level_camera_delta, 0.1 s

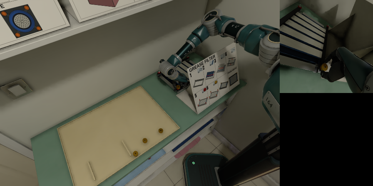R 207 736 678, 0 100 0, 95 0 32, 17, tips 14 25 124, 16 68 125, 7 45 69, -10 42 61, -22 41 56. Base. Camera 1649, -5 76 65, 100 7 0

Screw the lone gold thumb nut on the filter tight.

R500500500500500500495t486505500i513496500m500500499r500500500l501500499 B500500500
